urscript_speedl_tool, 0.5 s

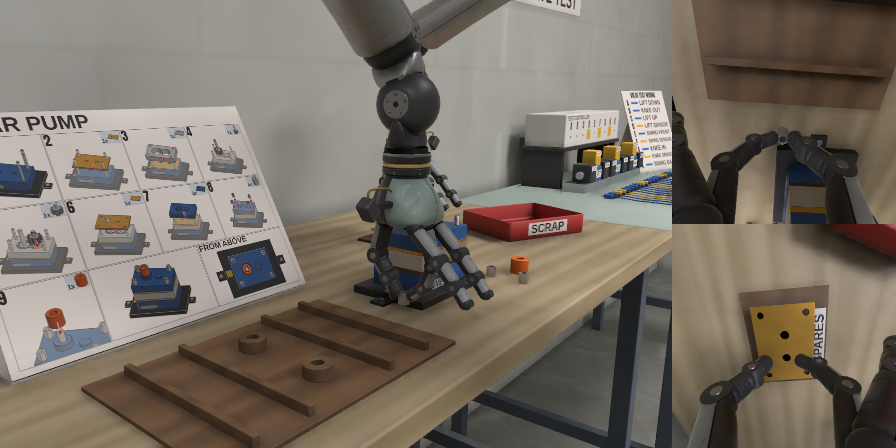R 136 217 1178, 0 100 0, 74 0 -67, 24, tips 0 -22 145, 23 103 129, 0 20 147, -23 102 129. L 86 248 745, -1 100 0, -74 0 67, 8, tips 0 13 145, 23 -103 128, 0 -13 144, -23 -104 128. Base. Camera 287, 0 21 98, 100 1 0

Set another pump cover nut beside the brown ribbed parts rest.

speedl(in_tool([0.000, 0.000, 0.000, 0.00, 0.00, 0.00]), a=5) # right
rq_move(206) # right
set_thumb([0.000, 0.000, 0.000]) # right
set_index([0.000, 0.000, 0.000]) # right
set_middle([0.000, 0.000, 0.000]) # right
set_ring([0.000, 0.000, 0.000]) # right
speedl(in_tool([-0.001, 0.003, 0.029, 0.00, 0.00, 0.00]), a=5) # left
rq_move(255) # left
set_thumb([0.000, 0.000, 0.000]) # left
set_index([0.000, 0.000, 0.000]) # left
set_middle([0.000, 0.000, 0.000]) # left
set_ring([0.000, 0.000, 0.000]) # left
set_base([0.000, 0.000, 0.000])
